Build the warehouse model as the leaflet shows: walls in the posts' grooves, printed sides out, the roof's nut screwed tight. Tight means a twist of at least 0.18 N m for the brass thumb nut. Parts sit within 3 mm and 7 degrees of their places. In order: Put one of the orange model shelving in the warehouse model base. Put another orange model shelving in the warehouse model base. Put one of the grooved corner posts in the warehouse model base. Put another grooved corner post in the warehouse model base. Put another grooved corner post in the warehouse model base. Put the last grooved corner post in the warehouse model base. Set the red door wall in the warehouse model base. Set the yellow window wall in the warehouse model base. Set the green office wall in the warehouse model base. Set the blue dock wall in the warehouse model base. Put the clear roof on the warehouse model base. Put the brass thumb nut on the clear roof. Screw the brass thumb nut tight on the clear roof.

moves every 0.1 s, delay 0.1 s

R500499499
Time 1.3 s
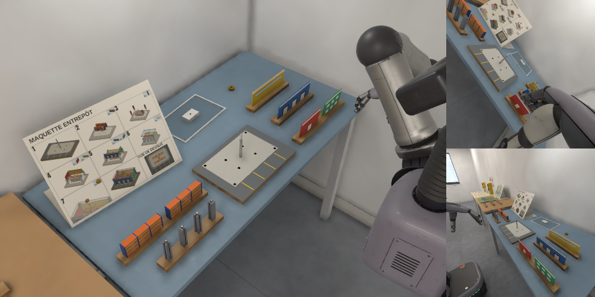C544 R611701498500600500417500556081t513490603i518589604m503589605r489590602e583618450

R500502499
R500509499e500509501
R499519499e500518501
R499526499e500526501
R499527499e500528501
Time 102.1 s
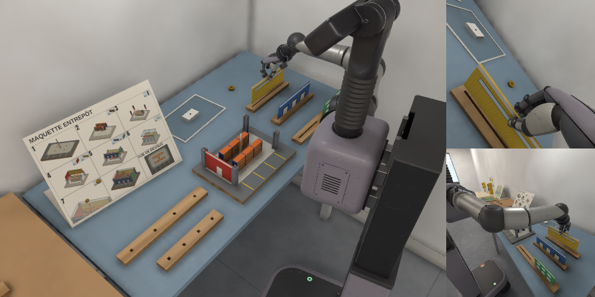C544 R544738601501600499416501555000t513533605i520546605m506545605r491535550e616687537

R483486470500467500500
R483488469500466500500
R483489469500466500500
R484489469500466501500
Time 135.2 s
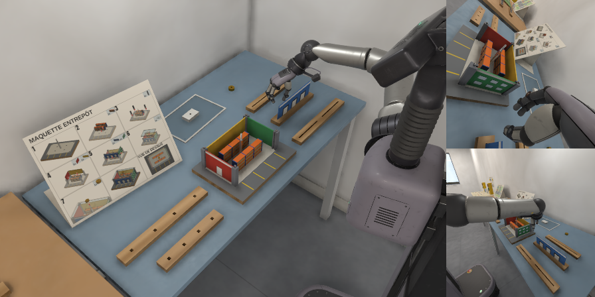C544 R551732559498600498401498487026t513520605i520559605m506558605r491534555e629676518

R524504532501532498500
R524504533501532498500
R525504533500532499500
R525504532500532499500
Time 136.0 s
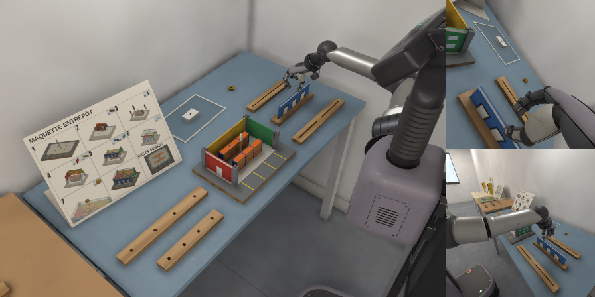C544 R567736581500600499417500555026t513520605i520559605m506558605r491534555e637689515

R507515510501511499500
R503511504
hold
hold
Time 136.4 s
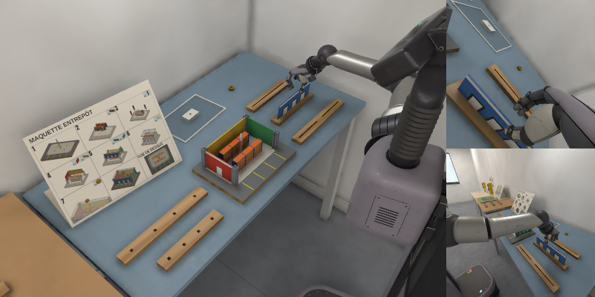C544 R570740585500600500424501566026t513520605i520559605m506558605r491534555e637688515

R500500499
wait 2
R500507499t500506500i500495500m500495500
R500514500
R500517500t500506500i500495500m500495500
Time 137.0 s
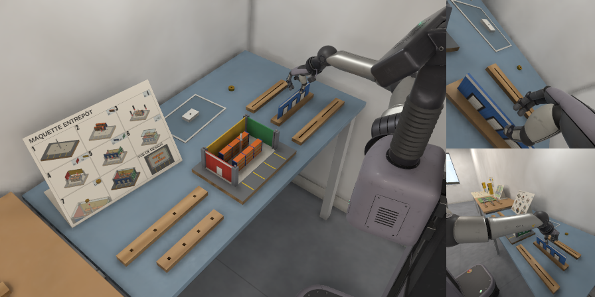C544 R570742585500600500424501566021t513523605i520556605m506556605r491534555e636687515

R500515499t500505500i500495500m500495500
R500510498t500505500i500495500m500495500
R500506498t500505500i500494500m500495500
Rt500506500i500494500m500495500
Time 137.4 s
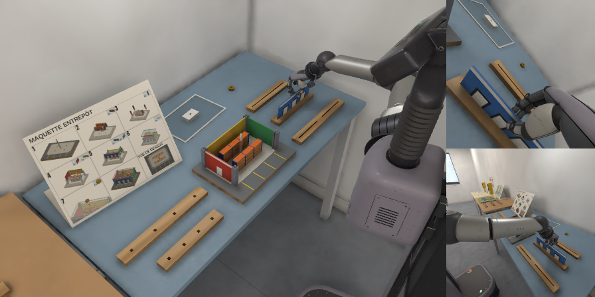C544 R570746585501600500424501566010t513528605i520551606m506550605r491534555e635686516

Rt500506500i500494500m500495500
Rt500506500i500494500m500494500
Rt500504498i500498499m500498499
Rt501508497i499497498m499498498r500500498
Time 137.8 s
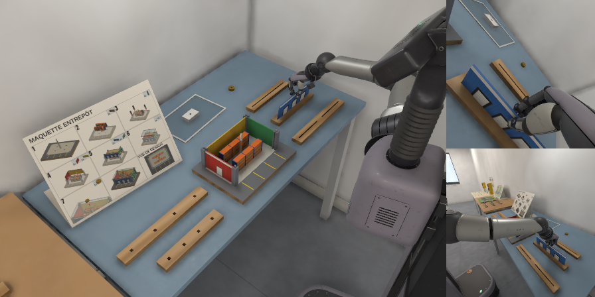C544 R570747585500600500424500566001t513532606i520545606m506546606r491534555e635686516

R500499499i499498498
R500493499t501507497r500500498
R499485499r500500498
R499473498
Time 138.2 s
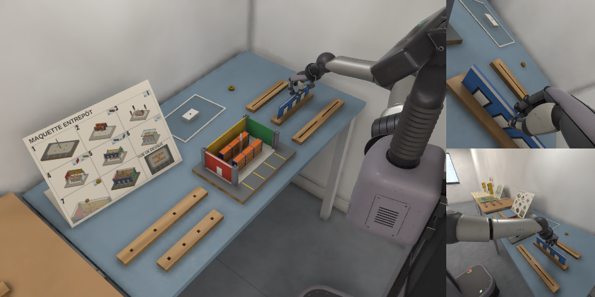C544 R570747585501600500424501566001t513533605i520546605m505546605r491534553e635686516

R498464496r500500498
R495455488
R489450478
R482455464t500505499i499496499r500501499
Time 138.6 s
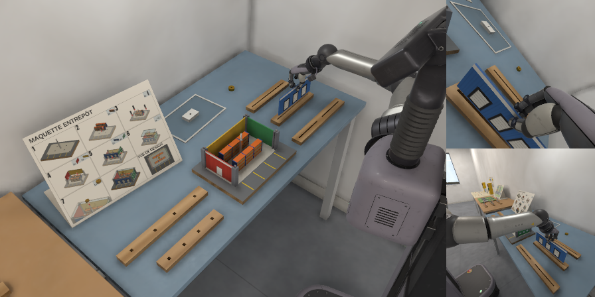C544 R569735583500600500424500565000t513533604i520546605m505546605r491534551e638689514

R476464454
R473474445
R471480441
R470485438
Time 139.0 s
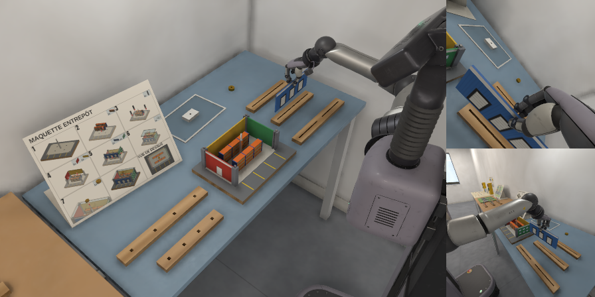C544 R562724571500600500425500566001t512533605i520545605m505546605r491535550e640691513

R468489437
R467490438
R466489439
R467488440
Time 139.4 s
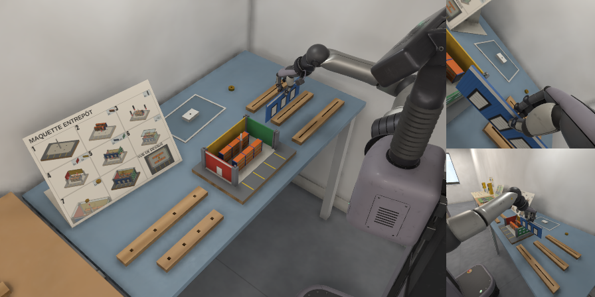C544 R552720550501600500425500566001t512533605i520545605m505546605r491535550e640690513

R469487439
R469486439t501506498i499497499
R469486438
R469488438
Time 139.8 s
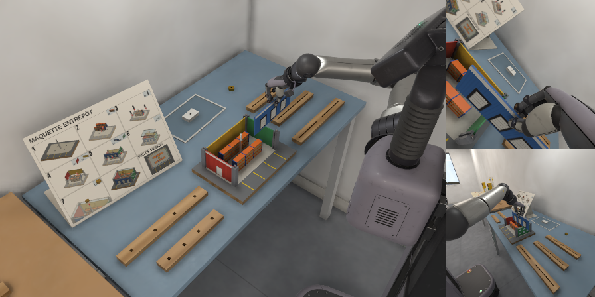C544 R541716530501600500425500566001t512533605i520545605m505546605r491535550e634682517

R470493439
R474504448
R480516459
R488522475
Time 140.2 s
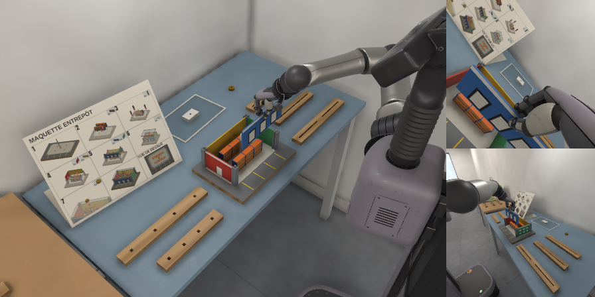C544 R531713511501600500425500566001t512533605i520546606m505546605r491535550e621667519

R495521487
R499514495
hold
R500502499
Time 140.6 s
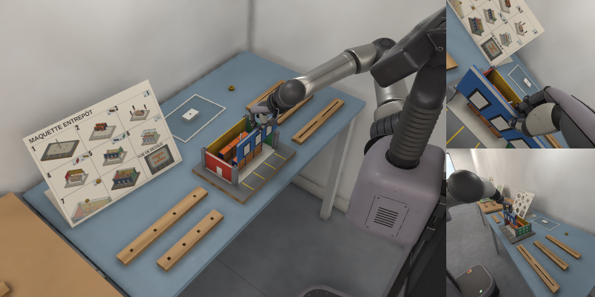C544 R528720505501600500425501566001t512533605i520546606m505546605r491535550e615664519

hold
hold
hold
R500499500501501502500
R500500501502502503500
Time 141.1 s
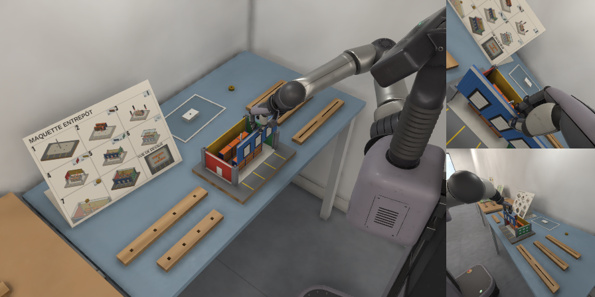C544 R528721505500600500424501566001t512533605i520546606m505546605r491535550e615664519

R500503501
R500506500
R500506499
R500504499
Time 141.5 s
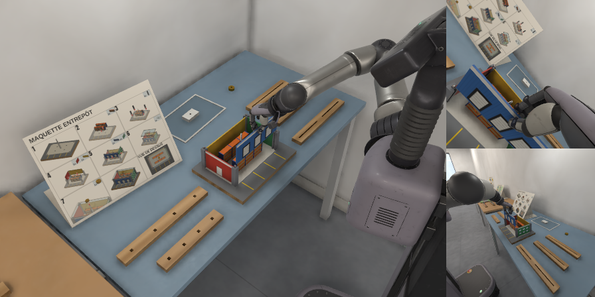C544 R528722505498600501426498567001t512533605i520546606m505546605r491535550e615665520

R500502499
hold
hold
hold
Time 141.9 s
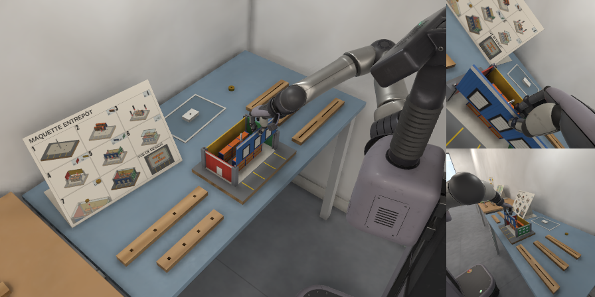C544 R528723505498600501426497567001t512533605i520546606m505546605r491535550e615665520

R500500499
R500501498
R500502498
R500502499
R500502499
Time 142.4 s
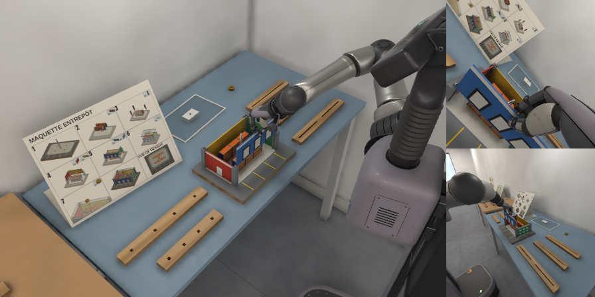C544 R528724505498600501426498567001t512533605i520546606m505546605r491535550e615665520

R500502500
R500503499
R500503499
hold
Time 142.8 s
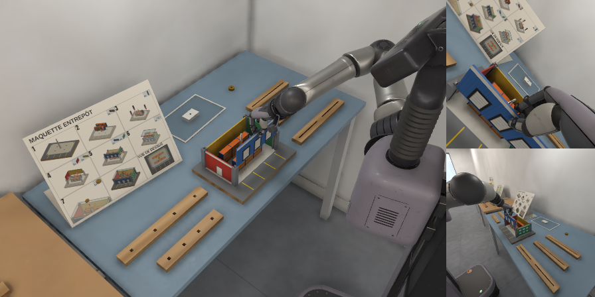C544 R528725505498600501426498567001t512533605i520546606m505546605r491535550e615665520

hold
hold
R500508499
R500517499
R500528499
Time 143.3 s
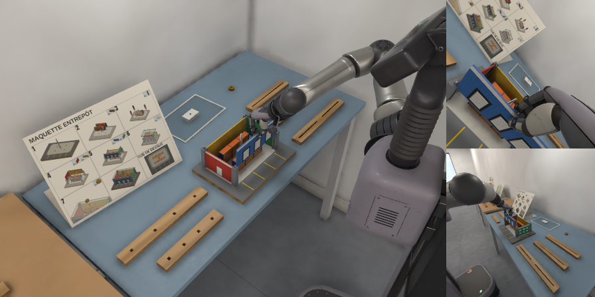C544 R528726505498600501426497567001t512533605i520546606m505546605r491535550e614666520

R500534498
R501535498
R501532498
R500525499
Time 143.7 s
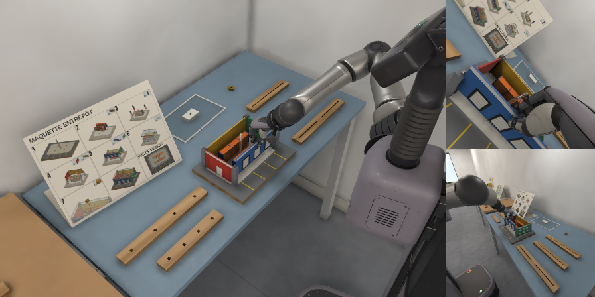C544 R528736505498600501426498567001t512533605i520546606m505546605r491535550e611667520

R499518499
R499510499
hold
hold
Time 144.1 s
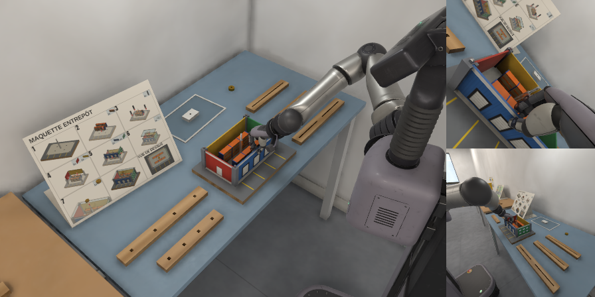C544 R528744505498600501426498567001t512533605i520546606m505546605r491535550e608668520

hold
Rt500504499i500497499
R500498499t500501500i500499500m500499500
R500497499t500499500i500501500m500501500
Rt500498500i500502500m500502500
R499495500t500497500i500504500m500504500
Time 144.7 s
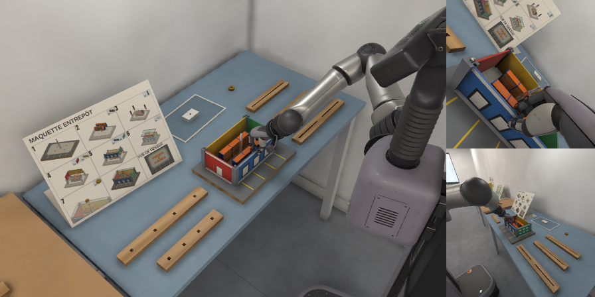C544 R528744505498600501426498567003t512531605i520546606m505547606r491535550e608668521

R499493500t500496500i500505500m500505500
R500486500t500489500i500512500m500511500r500499502
R500479500t500482500i500518500m500518500r500499504
R501469499t500478500i500522500m500522500r500499504
